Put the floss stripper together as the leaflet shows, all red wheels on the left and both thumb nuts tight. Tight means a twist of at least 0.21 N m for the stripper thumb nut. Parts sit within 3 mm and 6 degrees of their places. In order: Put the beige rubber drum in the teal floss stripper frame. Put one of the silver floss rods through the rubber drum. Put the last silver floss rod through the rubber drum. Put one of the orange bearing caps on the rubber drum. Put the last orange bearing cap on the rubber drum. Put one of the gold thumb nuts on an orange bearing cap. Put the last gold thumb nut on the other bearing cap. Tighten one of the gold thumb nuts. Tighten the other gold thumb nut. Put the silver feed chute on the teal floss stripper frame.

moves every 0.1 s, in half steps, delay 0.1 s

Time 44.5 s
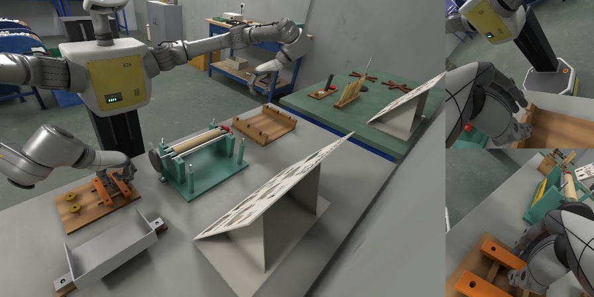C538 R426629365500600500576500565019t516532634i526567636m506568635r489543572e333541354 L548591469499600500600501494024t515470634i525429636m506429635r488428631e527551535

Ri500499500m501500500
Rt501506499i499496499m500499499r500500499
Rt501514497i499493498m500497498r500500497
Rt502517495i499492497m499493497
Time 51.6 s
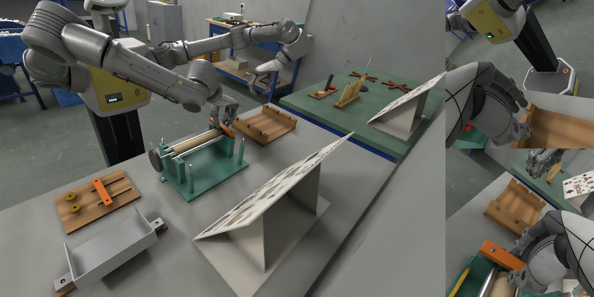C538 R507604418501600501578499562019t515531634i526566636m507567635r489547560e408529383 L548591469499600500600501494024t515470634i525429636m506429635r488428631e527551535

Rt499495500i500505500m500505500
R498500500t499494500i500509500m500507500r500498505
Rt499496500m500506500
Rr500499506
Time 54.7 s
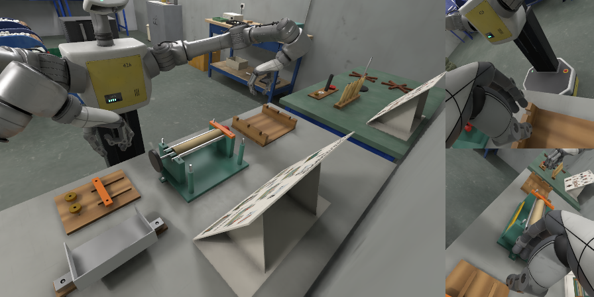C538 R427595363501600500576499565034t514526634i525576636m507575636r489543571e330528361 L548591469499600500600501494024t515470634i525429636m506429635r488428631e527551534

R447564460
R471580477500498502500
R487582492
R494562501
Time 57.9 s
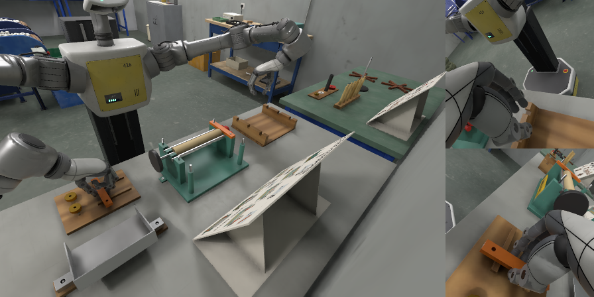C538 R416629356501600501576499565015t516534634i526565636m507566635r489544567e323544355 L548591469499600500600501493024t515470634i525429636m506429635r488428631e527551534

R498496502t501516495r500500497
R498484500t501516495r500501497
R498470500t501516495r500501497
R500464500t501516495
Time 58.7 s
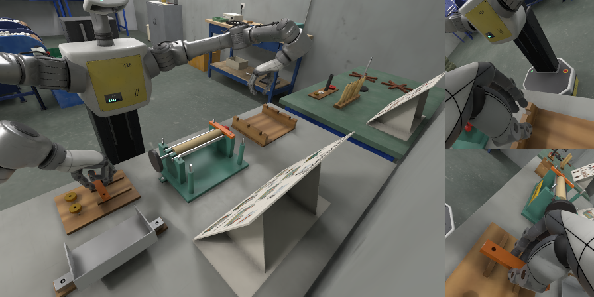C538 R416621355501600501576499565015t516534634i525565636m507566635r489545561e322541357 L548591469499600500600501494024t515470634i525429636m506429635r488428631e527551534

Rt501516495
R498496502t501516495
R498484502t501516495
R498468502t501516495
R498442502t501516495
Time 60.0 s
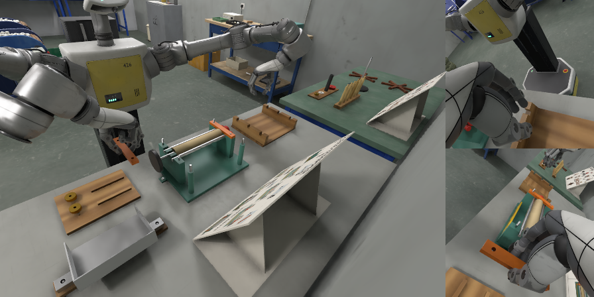C538 R440596368498600503576500565015t516534634i525565636m507566635r488546560e338529359 L549591469499600500600501493024t515470634i525429636m506429635r488428631e527551534

R602502556t501516495
R591504549502502498500t501516495
R576510541t501516495
R545518525500500498500t500516495
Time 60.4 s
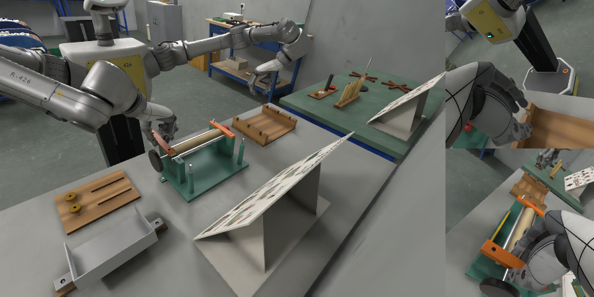C538 R461596379497600504576500564015t516534634i525565636m507566635r488546560e360527360 L549591469499600500600501493024t515470634i525429636m506429635r488428631e527551534

R517520510t500516495
R500514502t500516495
R496504500t500516495
Rt500516495
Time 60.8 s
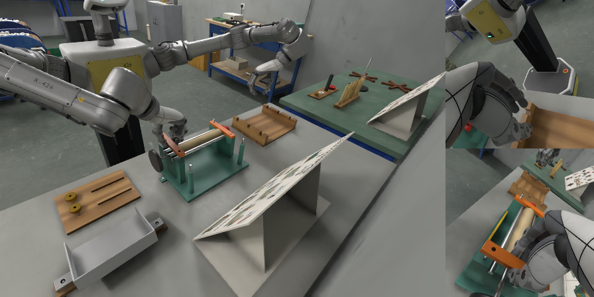C538 R466600382498600504576499565015t516534634i525565636m507566635r488546560e367529360 L548591469499600500600501493024t515470634i525429636m506429635r488428631e527551534

Rt500516495
Rt500516495
R496504500t500516495
R494508499500500498500t500516495
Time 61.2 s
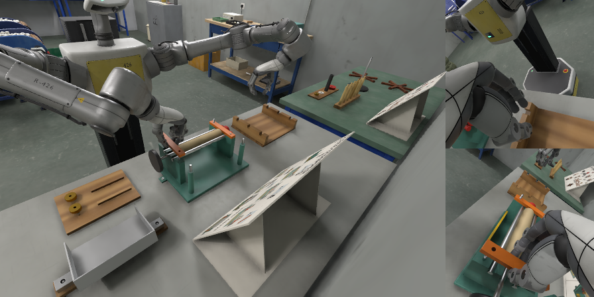C538 R466600382498600503576499565015t516534634i525565636m507566635r488546560e367529360 L549591469499600500600501494024t515470634i525429636m506429635r488428631e527551535

R494508499t500516495
R494508501t500516495
Rt500516495
Rt500516495
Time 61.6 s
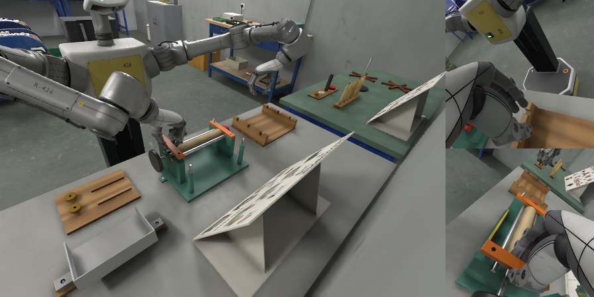C538 R465602382499600503576499565015t516534634i525565636m507566635r488546560e366530359 L548591469499600500600501493024t515470634i525429636m506429635r488428631e527551534

Rt500516495
Rt500516495
Rt500516495
Rt500516495
R496498499t500516495
Rt500516495
Rt500516495
Rt500516495
Rt500516495
Rt500516495
R496500500t500516495
R498504502t500516495
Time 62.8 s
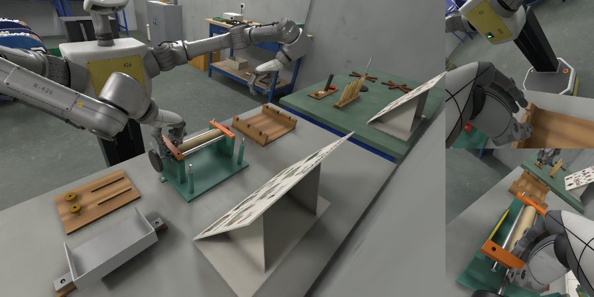C538 R465602381499600503576499565015t516534634i525565636m507566635r488546560e366530359 L548591469499600500600501494024t515470634i525429636m506429635r488428631e527551534

R498506502t500516495
R496506500t500516495
R496504500t500516495
Rt500516495
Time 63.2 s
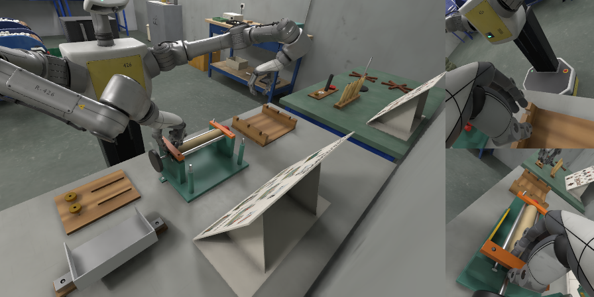C538 R465604382499600503576499565015t516534634i525565636m507566635r488546560e366531359 L549591469499600500600501493024t515470634i525429636m506429635r488428631e527551534

Rt499516495
Rt499516495
Rt499516495
Rt500508498i500496499m500497499
Rt500501500i500499500m500499500
R496498500t500499500i500501500m500501500
Rm500501500
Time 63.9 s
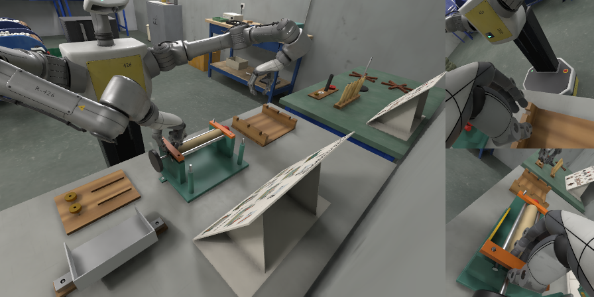C538 R465604382499600503576499565017t516533634i526566636m507566635r488546560e366531359 L548591469499600500600501494024t515470634i525429636m506429635r488428631e527551534

Rt500500499i500501500m500501500
Rt500499500i500501500m500502500
Rt499495500i500506500m500506500r500500501
Rt499492500i500508500m500510500r500498505
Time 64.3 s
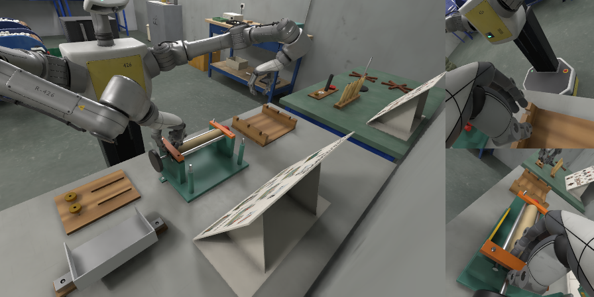C538 R465604382499600503576499565020t515531634i526567636m507568635r488546560e366531359 L548591469499600500600501494024t515470634i525429636m506429635r488428631e527551534

Rt499495500m500507500r501497507
Rt500499500m500503500r501497507
Rr501499506
Rm500499500r500500504
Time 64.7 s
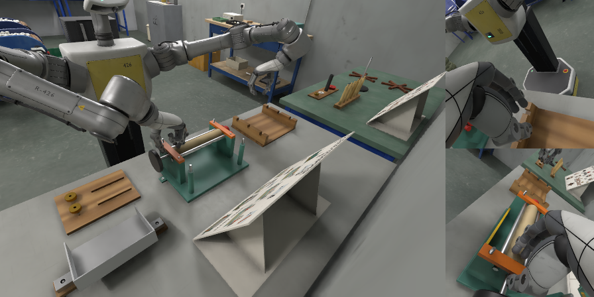C538 R465604382499600503576499565033t514525634i526575636m507576635r489543567e366531359 L548591469499600500600501493024t515470634i525429636m506429635r488428631e527551534

hold
hold
Rr500500501
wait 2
R498484500
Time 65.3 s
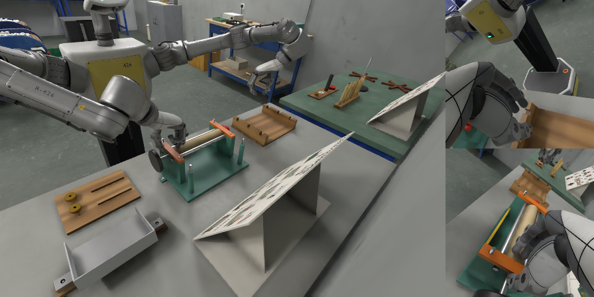C538 R465604382499600503576499565032t515527634i526575636m507575635r489543571e366531359 L548591469499600500600501493024t515470634i525429636m506429635r488428631e527551534

R496468499t500499500i500501499m500501500
R481450492t499495500i500504499m500505500e485474512
R460440485e465470510
R426456469498500500500e433486498
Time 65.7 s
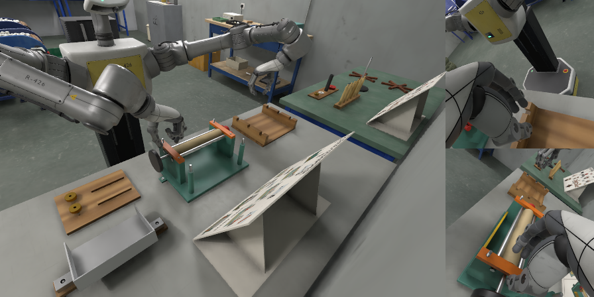C538 R463596380499600503576499565037t514524634i526577635m507578635r489543571e364528361 L549591469499600500600501493024t515470634i525429636m506429635r488428631e527551534

R396482455t500499500e406504490
R381496448e396512493
R381498448500498500500e397514499
R383500450
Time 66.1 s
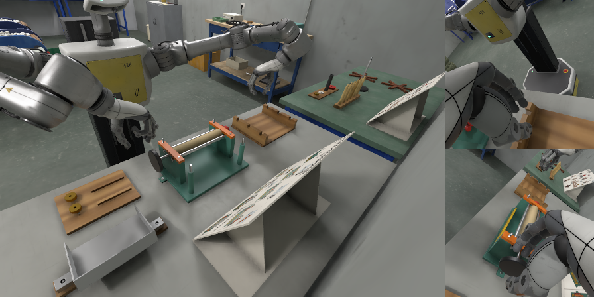C538 R441592370500600502576499565041t514522634i526579635m507580635r489543572e344526360 L548591469499600500600501493024t515470634i525429636m506429635r488428631e527551534

R385502450
R385502450498498502500
R385502448
R389512447
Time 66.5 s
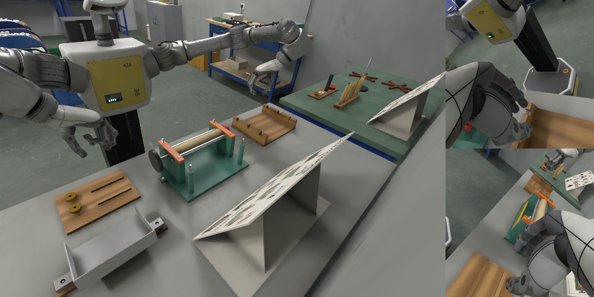C538 R417593359501600501576499565041t514522634i526579635m507580635r489543572e321531362 L548591469499600500600501494024t515470634i525429636m506429635r488428631e527551534

R395528449498500502500e434526518
R421554461
R451574478e477536495
R477588491500498502500
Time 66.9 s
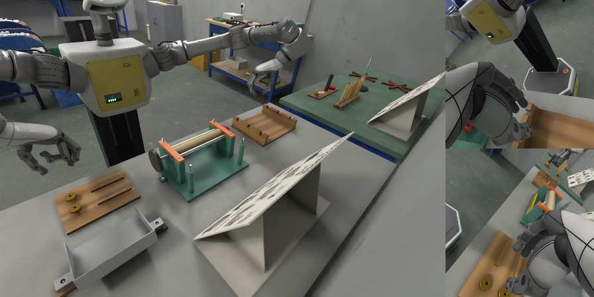C538 R397603349500600500576499566041t514522634i526579635m507580635r489543572e304540365 L548591469499600500600501494024t515470634i525429636m506429635r488428631e527551534

R494586497
R498566500
R498538502
R499516504
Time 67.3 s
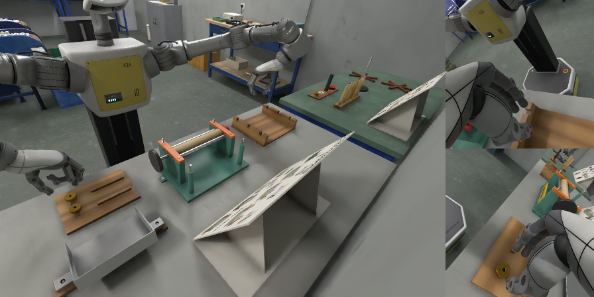C538 R396617349500600501575500566041t514522634i526579635m507580635r489543572e305544363 L548591469499600500600501493024t515470634i525429636m506429635r488428631e527551534

hold
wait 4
R500498502
hold
hold
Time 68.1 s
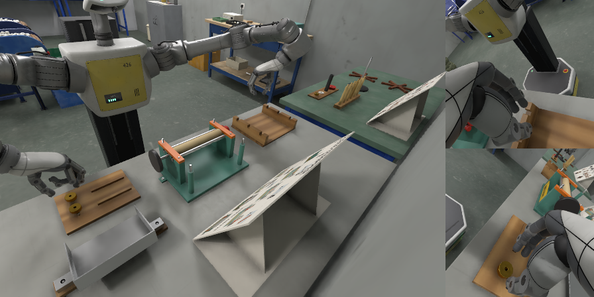C538 R396619349500600500575500566041t514522634i526579635m507580635r489543572e305544362 L548591469499600500600501493024t515470634i525429636m506429635r488428631e527551534

hold
R499514504
R499528506
R500536504
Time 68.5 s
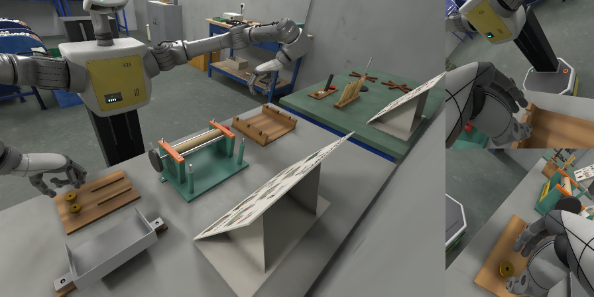C538 R396621349500600501575500566041t514522634i526579635m507580635r489543572e305545362 L548591469499600500600501494024t515470634i525429636m506429635r488428631e527551534

R500536502t500502500m500498500
R498532502t501506500i500496500m500495500
R496526502
R496514502t501505500m500495500
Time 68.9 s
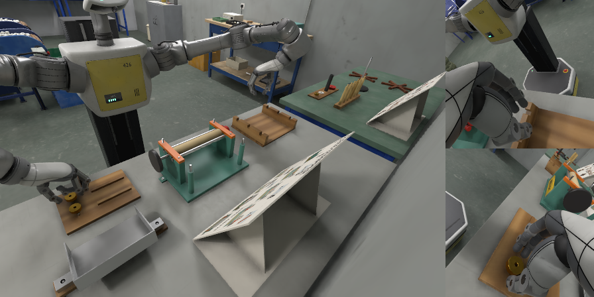C538 R396629350500600501575500566035t514525634i526577635m507576635r489543572e307547361 L548591469499600500600501493024t515470634i525429636m506429635r488428631e527551534

Rt501504500i500496500m500495500
Rt501504500m500495500
Rt501505500i500496500m500495500
Rt501505500i500496501m499500500
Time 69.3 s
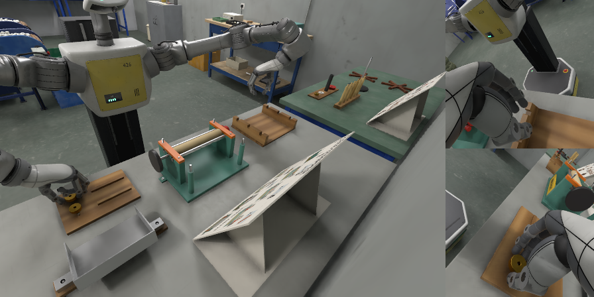C538 R396630350500600500575500566027t515529634i526572635m507571636r489543572e307548360 L548591469499600500600501494024t515470634i525429636m506429635r488428631e527551534

Rt500501500m500501500
Ri500495500
Rt500503499i500498499m500498499
Rt501511497i499495498m500495498r500500498
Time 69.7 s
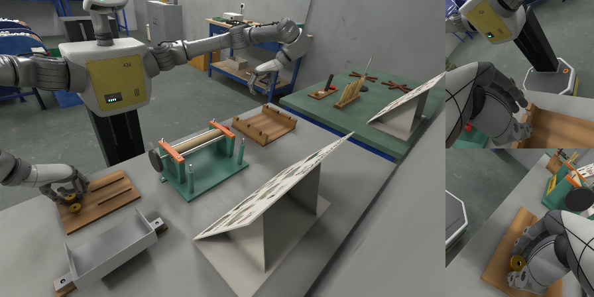C538 R396629350500600500575500566025t515529635i526569636m507572636r489543572e307548360 L548591469499600500600501494024t515470634i525429636m506429635r488428631e527551534

Rt502519495i498492498m500491497r500500497
Rt502523493i498490497m500490496r500500497
R500498502t502521494r500500497
R500486500t502520494i499490497r500500497
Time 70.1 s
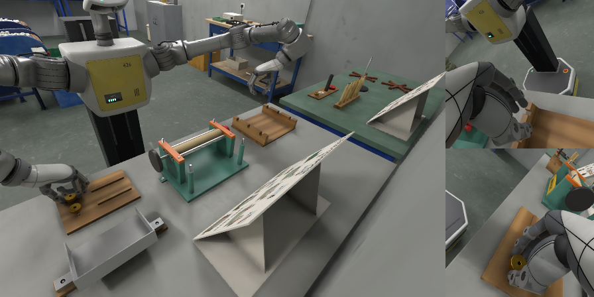C538 R396630350500600500575500566021t515532634i526569635m507571635r489543568e307548360 L548591469499600500600501493024t515470634i525429636m506429635r488428631e527551534

R498470500t501517495i499492497m499492497r500500497
R498462502t501514496i499493498m499493498r500500497
R499464504t501514496r500501497e501484506
R500476502t501516495i498492498m500492497r500501497
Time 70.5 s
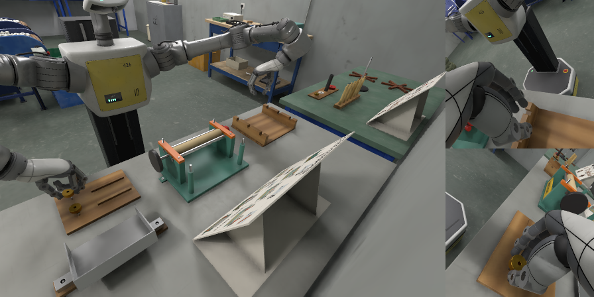C538 R396624350500600500575500566022t515532634i526568635m507571635r489543565e306546361 L548591469499600500600501494024t515470634i525429636m506429635r488428631e527551534

Rt501518495i498491498m500491497r500501497
Rt501520494i498490497m500490496r500501498
Rt501520494
R498496502t501520494r500502499
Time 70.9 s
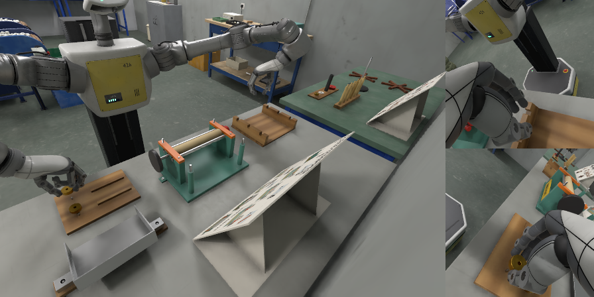C538 R396622350500600500575500566021t516532634i525568636m507571635r489545561e306545362 L548591469499600500600501493024t515470634i525429636m506429635r488428631e527551534

R498484502t501520494
R498466502t501520494
R498436500t501520494
R500408500t501520494
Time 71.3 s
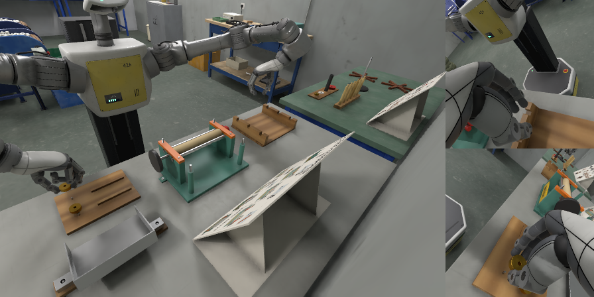C538 R396617350500600500575500566021t515532634i525568635m507571635r489547560e305544363 L548591469499600500600501493024t515470634i525429636m506429635r488428631e527551534

R513392510t501520494
R533394526t501520494
R562426547t501520494e543464493
R585462564t501520494e563462486
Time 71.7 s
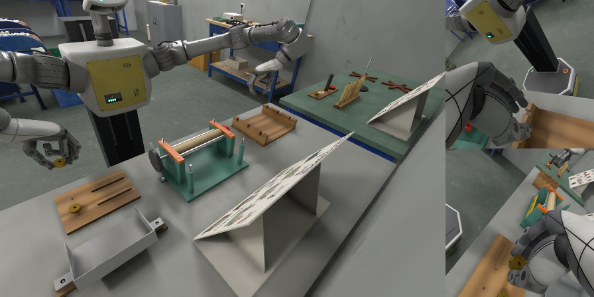C538 R401595353500600500575500566021t515532634i525568635m507570635r489547560e305539365 L548591469499600500600501494024t515470634i525429636m506429635r488428631e527551534

R596484577t501520494
R601492582t501520494
R603494582t501520494
R605496580t501520494
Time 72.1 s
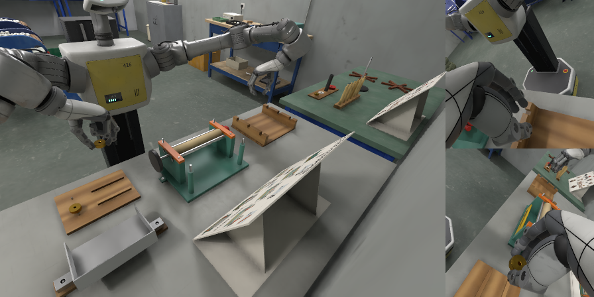C538 R423592369499600500575501566021t515532634i525568635m507571635r489547560e320531362 L548591469499600500600501493024t515470634i525429636m506429635r488428631e527551534

R607498579t501520494e608472495
R606500577t500520494e613472502
R602498578t500520494
R602498578t500520494i499491497
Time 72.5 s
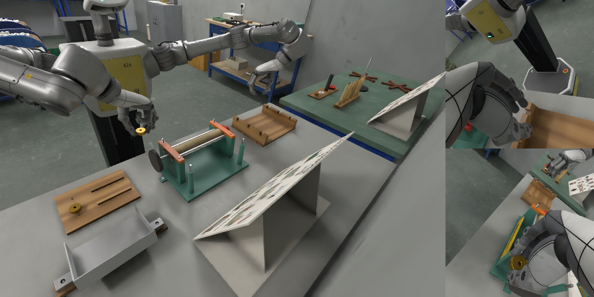C538 R446592386499600500575501566021t515532634i525568635m507571635r489547560e343525361 L548591469499600500600501493024t515470634i525429636m506429635r488428631e527551534

R602500578t500520494
R602502578t500520494
R601500580t500520494
R601500580t500520494
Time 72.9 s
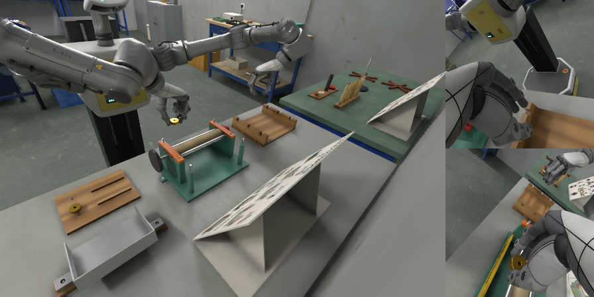C538 R469592403499600500575501566021t515532634i526568635m507571635r489547560e368521366 L549591469499600500600501493024t515470634i525429636m506429635r488428631e527551534

R601500580t500520494
R600500576t500520494
R589508566t500520494
R569520554t500520494
